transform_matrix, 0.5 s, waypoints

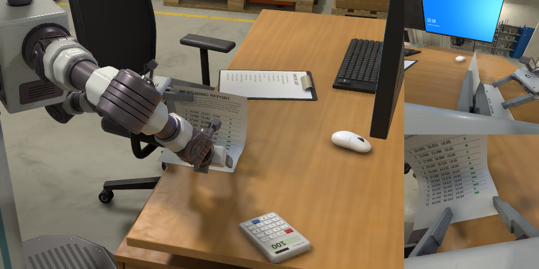R 411 -340 16, 54 55 -64, 71 -70 0, 90. L 446 -192 131, 70 -71 0, -71 -70 -10, 2. Camera -318 -1574 913, 43 76 -50, 87 -49 0
right matrix: 0.446 0.713 0.540 0.411 0.455 -0.701 0.549 -0.340 0.771 0.000 -0.637 0.016; gripper: 0.090
left matrix: -0.073 -0.709 0.702 0.446 -0.068 -0.699 -0.712 -0.192 0.995 -0.099 0.003 0.131; gripper: 0.002

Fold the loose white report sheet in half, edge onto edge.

right matrix: 0.452 0.711 0.538 0.420 0.459 -0.703 0.544 -0.350 0.765 0.001 -0.644 0.013
left matrix: -0.343 -0.625 0.701 0.424 -0.332 -0.617 -0.713 -0.231 0.879 -0.477 0.004 0.126; gripper: 0.000
